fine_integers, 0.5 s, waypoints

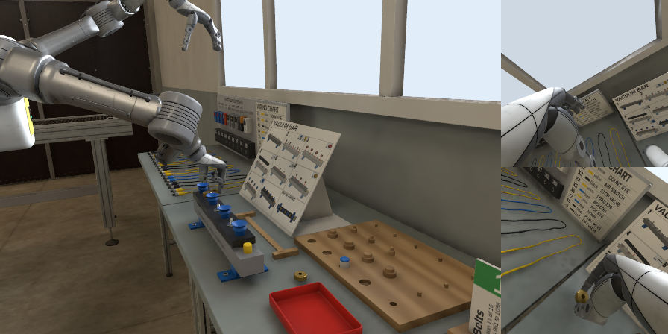R 639 -114 25, 0 0 -100, 100 6 0, 12, tips 15 31 134, 17 70 136, 7 49 68, -11 46 60. L 674 -29 506, 0 0 -100, -100 0 0, 104, tips 9 10 133, 25 -112 135, 6 -113 135, -11 -113 131. Camera 85 -1242 415, 51 82 -24, 84 -54 -5
63855,-11358,2513,21528,22860,-36,1174,1540,3127,13400,1655,6973,13565,694,4868,6758,-1110,4633,5988,67390,-2934,50618,-22215,22213,36,10370,877,991,13309,2492,-11246,13485,649,-11256,13531,-1138,-11317,13131

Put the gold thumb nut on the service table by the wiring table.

63869,-11303,1170,21523,22860,6,0,1540,3627,13300,1655,6473,13465,695,4767,7070,-1111,4533,6357,67386,-2931,50573,-22214,22214,43,10370,877,991,13309,2492,-11246,13485,649,-11256,13531,-1138,-11317,13131
